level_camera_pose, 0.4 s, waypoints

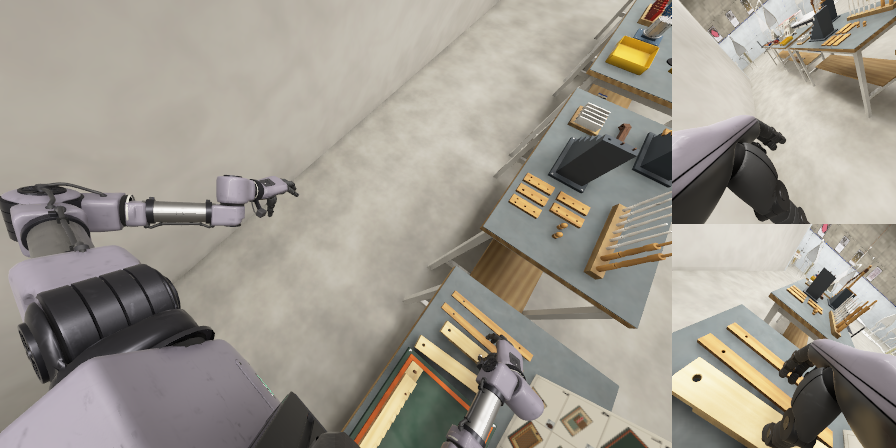R 524 890 -87, 1 100 0, 66 0 75, 62, tips 15 8 124, 24 85 126, 5 86 126, -14 86 121, -36 86 109. L -188 695 384, 0 100 0, -67 0 -74, 96, tips 15 12 123, 26 -105 124, 5 -106 125, -16 -106 122, -40 -102 103. Base. Camera 954, 0 92 40, 100 0 0
R631723228501600500566500575062t500500500i500500500m500500500r500500500l500500500 L453674346500600500433500426096t500500500i500500500m500500500r500500500l500500500 B500500500

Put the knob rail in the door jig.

R631726222500600500566500575062t500501500r500499500l501499500
